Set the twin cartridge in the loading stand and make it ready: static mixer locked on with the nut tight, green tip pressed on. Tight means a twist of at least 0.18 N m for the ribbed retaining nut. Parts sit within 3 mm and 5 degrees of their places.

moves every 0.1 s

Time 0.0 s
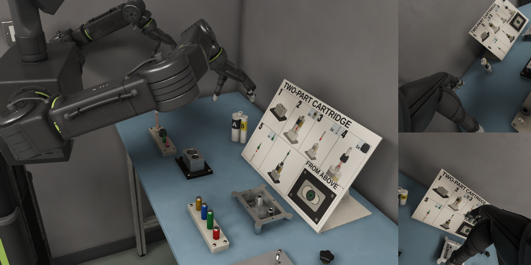C530 R524614500500600500599500512081t513490603i518589604m503589605r489590602l476588586e486570422 L470620593501600501401501488080t513510603i518411604m503410605r489410602l476412586e380608602

R499499499 L499499499
hold
Li501500500r500509501l500502501
Lm501500500r500536496l502520506
Li502500500m502500500r502554473l505545497
Lr502544457l506551473
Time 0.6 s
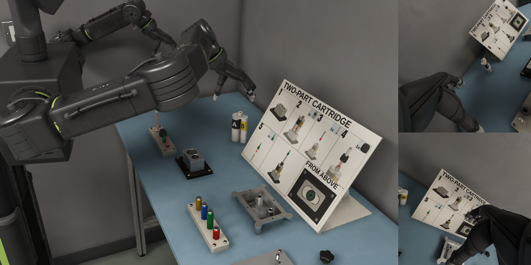C530 R524614500500600500599500512081t513490603i518589604m503589605r489590602l476588586e486570422 L470620593500600500401501488080t513510603i519411604m504410605r489447596l478435591e380608602

Lr502520462l503532461
Ll502510471
Ll500500486
Lr500499496
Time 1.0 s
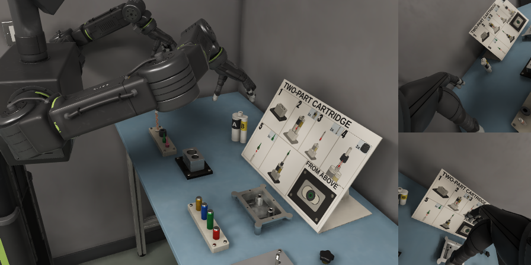C530 R524614500500600500599500512081t513490603i518589604m503589605r489590602l476588586e486570422 L470620593501600500401501488080t513511603i520411604m505410605r491467559l482468553e380608602

Ll500499498
L500501499499500500500l500500499
L501503500498500500500
L502506502497501499500e503507499
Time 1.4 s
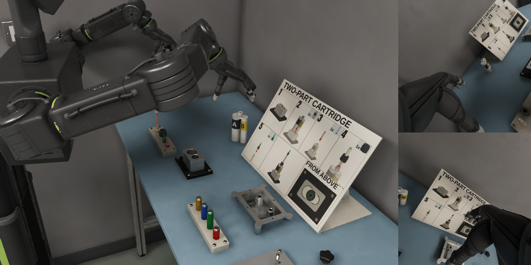C530 R524614500500600500599500512081t513490603i518589604m503589605r489590602l476588586e486570422 L470620594500600499401500488080t513511603i520411604m505410605r491466556l482467550e380608602

L504509503495501499500e505512499
L507513504493502499500e507516499
L510516503491503499500e509517499
L513519502490504499500e511519498
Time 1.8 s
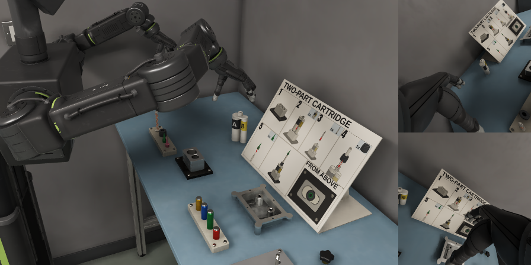C530 R524614500500600500599500512081t513490603i518589604m503589605r489590602l476588586e486570422 L473625595501600491400500491080t513511603i520411604m505410605r491466556l482468550e382613601

L516522499490505498500e514521498
L521525496489506498500e518523497
R499500498 L525527492489507497500e523524497
L530528488488509497500e528523496
